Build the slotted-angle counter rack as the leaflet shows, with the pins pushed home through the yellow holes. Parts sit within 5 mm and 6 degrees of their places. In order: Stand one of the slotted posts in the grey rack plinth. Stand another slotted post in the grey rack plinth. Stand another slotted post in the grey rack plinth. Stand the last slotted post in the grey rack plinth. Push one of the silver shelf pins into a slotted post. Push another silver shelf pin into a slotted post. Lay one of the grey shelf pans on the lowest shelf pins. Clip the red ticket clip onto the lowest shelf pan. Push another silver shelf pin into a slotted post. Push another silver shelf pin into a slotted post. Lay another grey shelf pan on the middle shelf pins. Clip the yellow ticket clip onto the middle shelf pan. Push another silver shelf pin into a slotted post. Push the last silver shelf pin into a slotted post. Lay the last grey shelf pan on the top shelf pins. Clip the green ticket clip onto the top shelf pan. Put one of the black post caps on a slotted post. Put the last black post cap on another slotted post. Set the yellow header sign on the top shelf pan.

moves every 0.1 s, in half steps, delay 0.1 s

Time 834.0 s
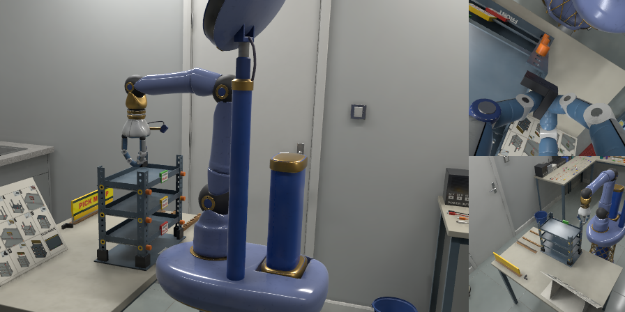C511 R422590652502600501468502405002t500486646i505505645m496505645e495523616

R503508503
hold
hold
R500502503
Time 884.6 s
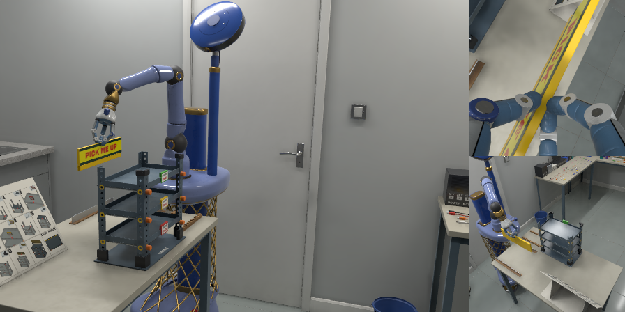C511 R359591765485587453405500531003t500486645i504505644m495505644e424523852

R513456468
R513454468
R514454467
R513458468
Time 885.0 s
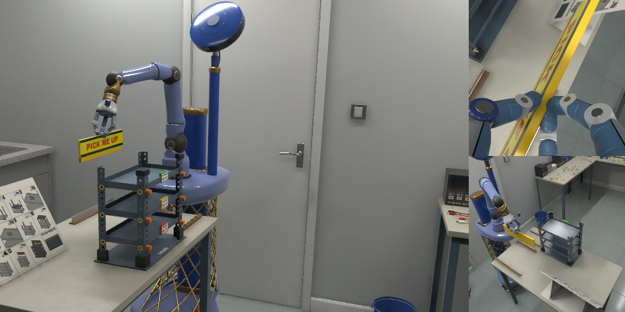C511 R362581758485587453405501531003t500486645i504505644m495505644e418523853

R513458466
R514460461e463508493
R518468457e464510486
R522476453
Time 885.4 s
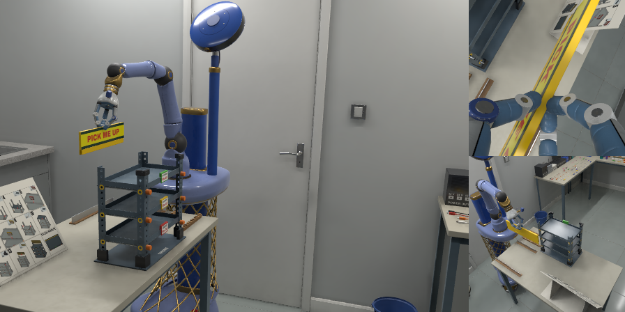C511 R365573750486587453405501531003t500486645i504505644m495505644e409525852

R522486450
R524492448
R525494450
R525494450
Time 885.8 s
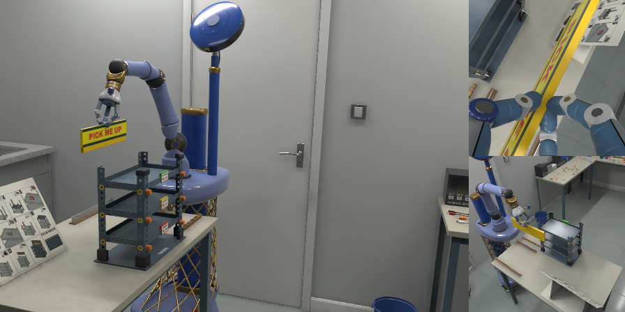C511 R371570739486587453405501531002t500486645i504505644m495505644e401528845

R522494450497500500500
R522494447
R524496448
R524496448
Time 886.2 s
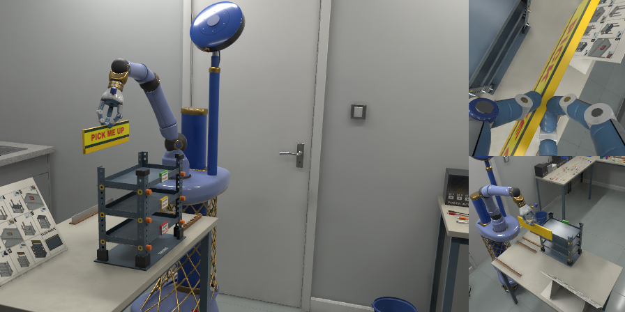C511 R376569727486587453405501531002t500486645i504505644m495505644e397532835

R522494450
R522494450
R525496450e494528445
R527498451e495532444
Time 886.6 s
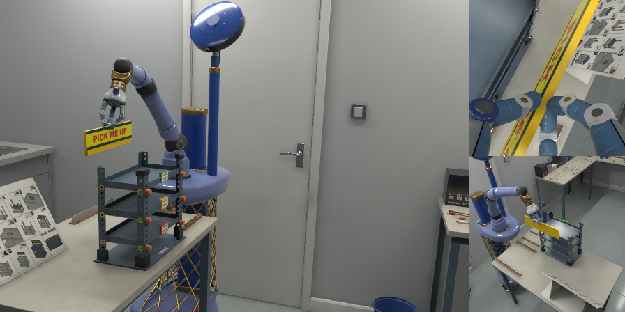C511 R381568716486587453405501531002t500486645i504505644m495505644e396538822

R530500454e504530446
R535504456e513526451
R541510462
R543514469
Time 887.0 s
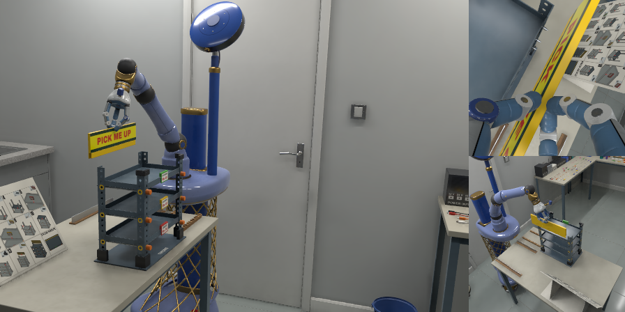C511 R387569707486587453405501531002t500486645i504505644m495505644e397543813

R533516479e504512481
R521514487
R508508494
R504502498
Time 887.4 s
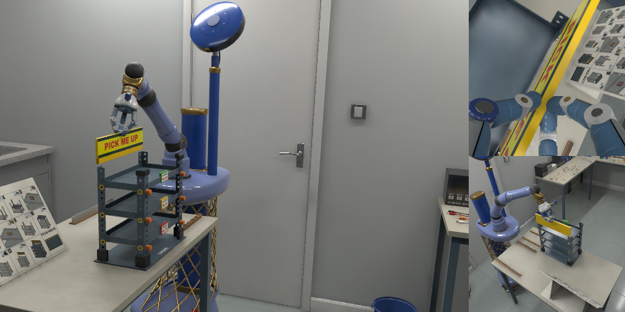C511 R394572702485587452405501531002t500486645i504505644m495505644e399546808

hold
hold
R500500503
R500500503499498501500
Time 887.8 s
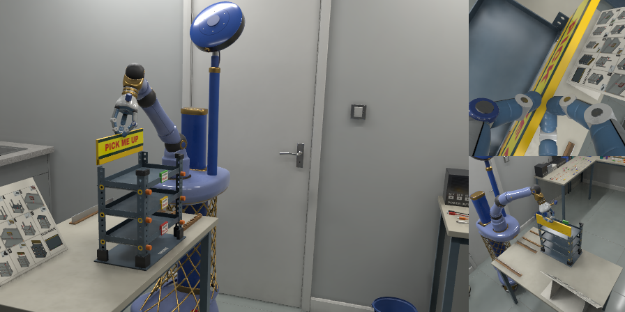C511 R395573702486587452405501531002t500486645i504505644m495505644e399546809

hold
R500500503
hold
hold
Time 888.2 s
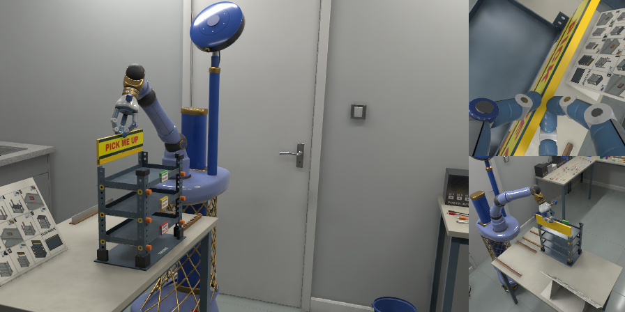C511 R395573702485586452405501530002t500486645i504505644m495505644e398545810

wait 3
R499500501
R500502500
R500502500
R500502500499500501500
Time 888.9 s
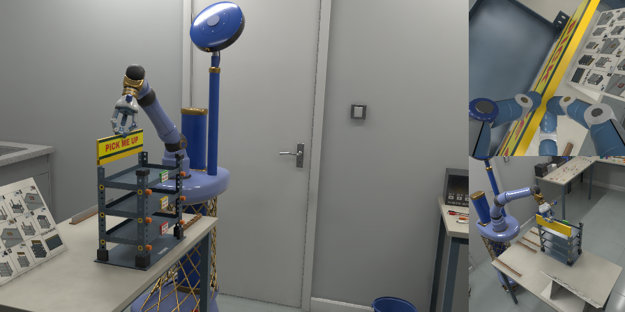C511 R395574702485586452405501530002t500486645i504505644m495505644e398545810

R500502503
hold
hold
hold
hold
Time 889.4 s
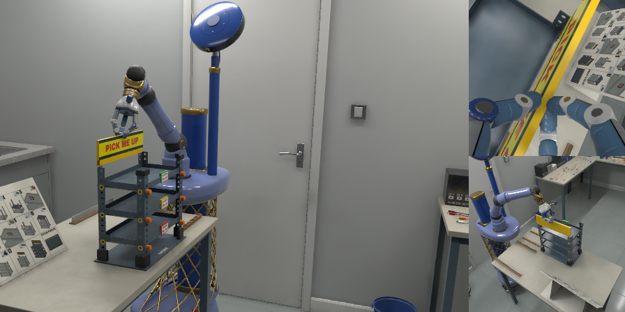C511 R395574702485586451405500530002t500486645i504505644m495505644e398545811

R499500499
R499502499
hold
R500500503501500499500
R500502503
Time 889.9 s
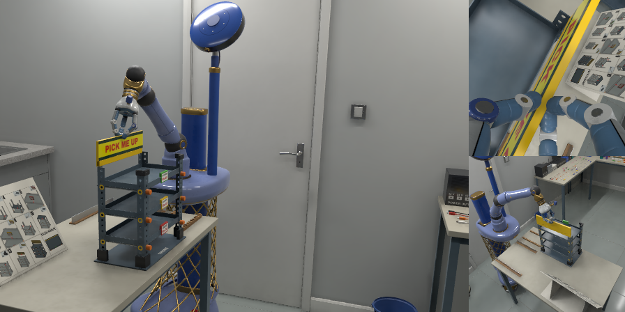C511 R395574702485586451405500530002t500486645i504505644m495505644e397545810

R500504500
R499502499
hold
hold
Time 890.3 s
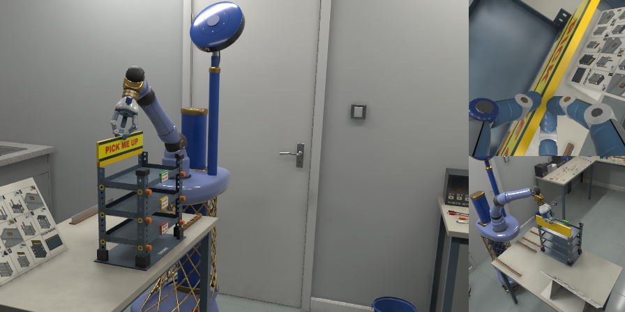C511 R395575702485586452405501530002t500486645i504505644m495505644e397545810

hold
R501500501
R500504500
R500506500
R500506500
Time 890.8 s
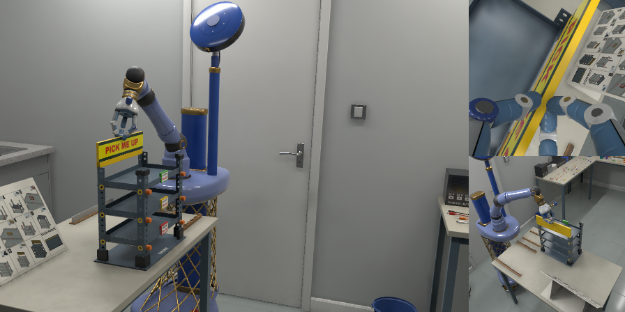C511 R395576702485586452405501530002t500486645i504505644m495505644e397545810

R501504501503500500500
R500504500
hold
hold
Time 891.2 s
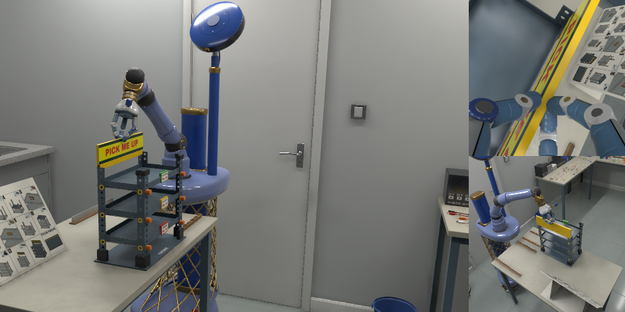C511 R395577702485587453405500530002t500486645i504505644m495505644e397546810

hold
hold
R501502501
R500504503
R500504503
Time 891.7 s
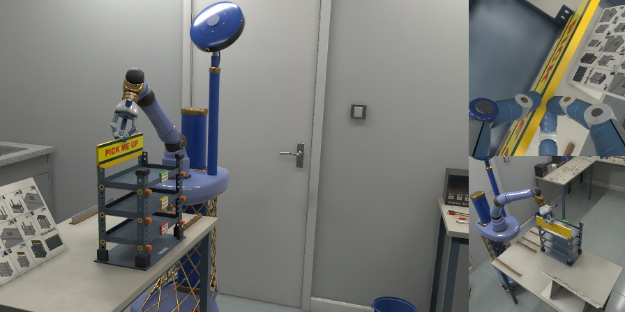C511 R395578702485587453405500530002t500486645i504505644m495505644e397546810

R501504501
R501504499
R500502500
R500502500
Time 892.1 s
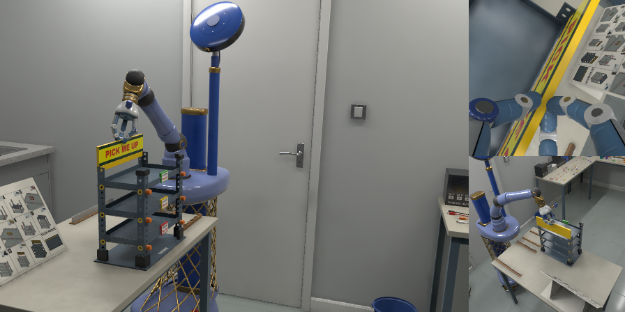C511 R395579702485587453405500530002t500486645i504505644m495505644e396545810

R500502500
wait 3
Rt500515492i483489487m516489488
Rt500501500i499500500m501500500
Rt500499500i501500500m499500500
Rt500499500i501501500m499501500
Rt500498499i501500499m499500499
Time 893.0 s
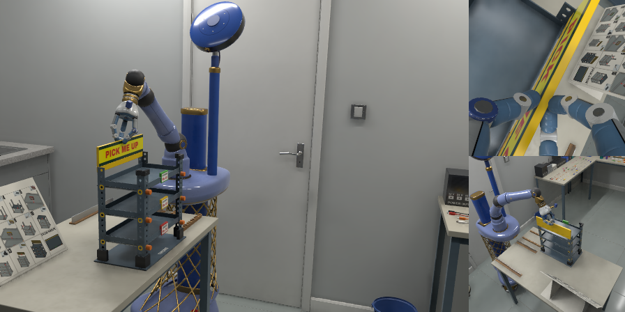C511 R395579702485587453405500530007t500483646i506506645m493506645e396545811

Rt500498499i502500499m498500499
Rt500491500i511505501m490505501
Rt500484500i517508501m485508502
Rt500488501i516507502m485507502
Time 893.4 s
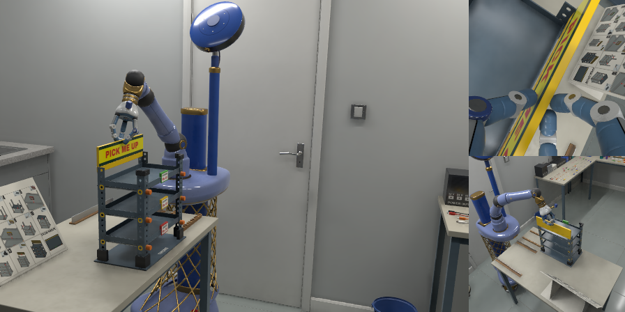C511 R395579702485587453405500530018t500478646i512508645m488508644e396546810

Rt500495501
Rt500502501i505502501m495502501
hold
hold
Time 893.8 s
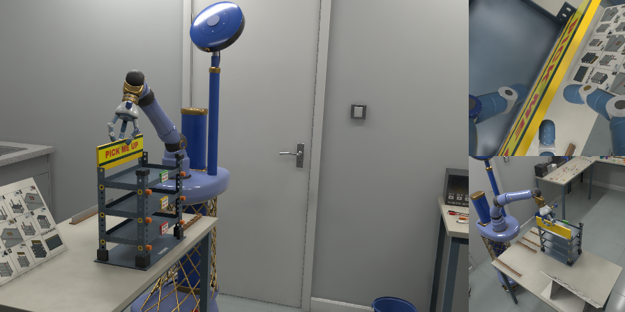C511 R395579702485587453405500530041t500470647i524514647m476514646e396546810

Rm499500500
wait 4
R502484507
R505468515
R508452524
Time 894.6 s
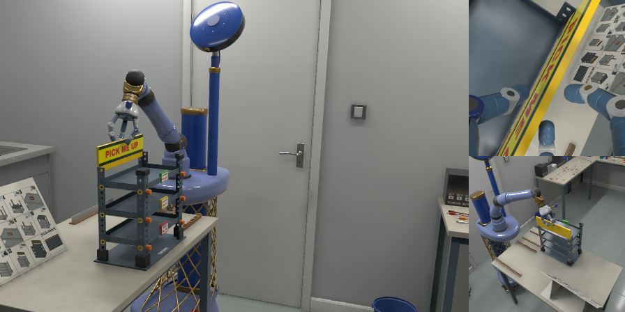C511 R395578702485587453405500530042t500471647i525514647m475514646e397545811

R508446529
R505464521
hold
hold
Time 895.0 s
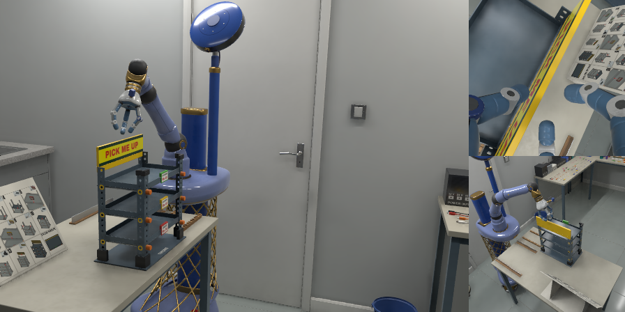C511 R396568708485587453405500530042t500471647i525514647m475514646e398542814

hold
R504482525t500497500i502501500m498501500
R507466551t500492500i507504500m493504500
R506468566t500487500i512507500m488507500
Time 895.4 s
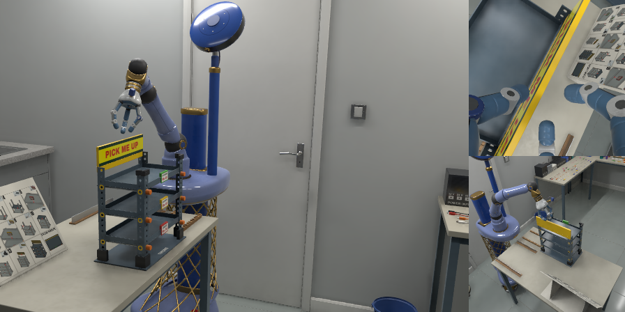C511 R397566711485587453405500530044t500470647i526515647m474515646e398539819

R505480571499500499500t500484500i515509500m485509500
R505486571t500482500i516509500m484509500
R505486573t500482500i517510500m484510500
R507486572t500482500i517510500m484510500
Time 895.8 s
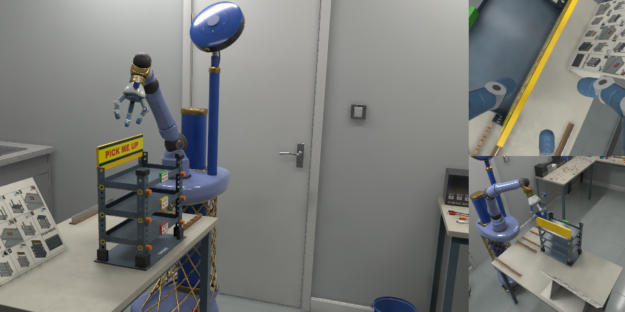C511 R398562724485586451405501530076t500453647i540523647m460523647e399532833

R505486571t500482500i517510500m483510500
R501492572t500483500i516509500m483509500
R498500572503500500500t500481499i516509499m484509499e521486569
R494506571t500485498i515509496m484509496e484500567
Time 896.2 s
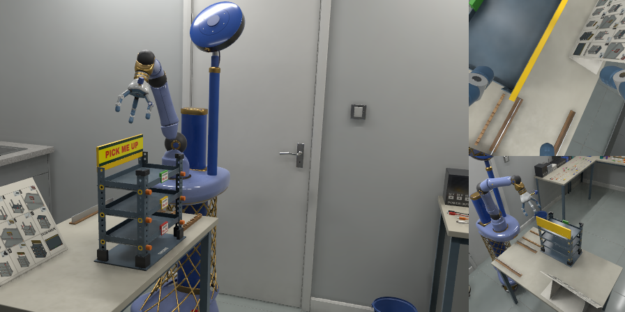C511 R399559742485586451405500530129t500428647i563536647m437536647e407525854

R490508573t500483494i515509493m485509493e460510566
R490506575t500484490i515509489m484509489e454516567
R493504575t500481486i517510488m483510488e455520565
R493506572t500482485i517510487m483510487e461522562
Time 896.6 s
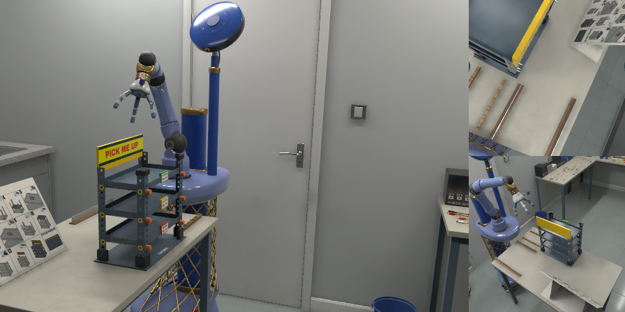C511 R397561757485586452405500530142t500407640i581547640m419547639e398528869

R490506570m488507491e468524558
R492504558e475522548
R494504541e483516530
R498502520
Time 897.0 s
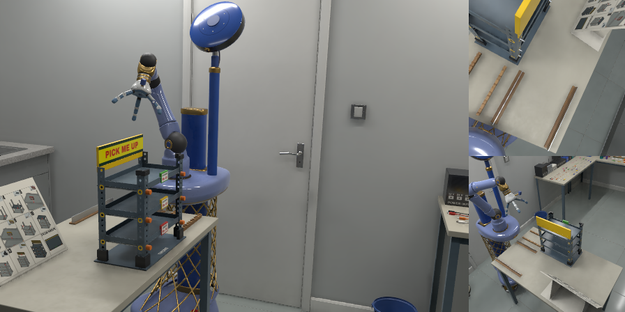C511 R395562771485586452405500530142t500392627i595555629m405555629e392533880

hold
hold
hold
hold
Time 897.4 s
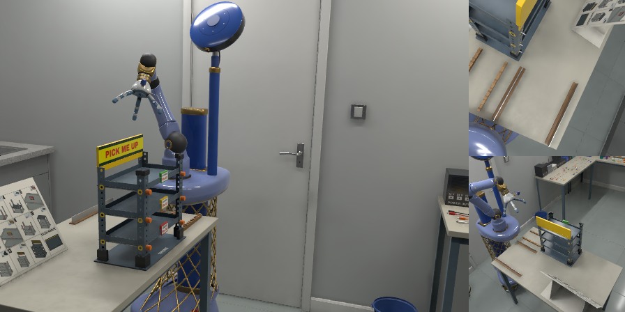C511 R395563773485587452405500530142t500392627i595555629m405555629e392533880

hold
hold
hold
hold
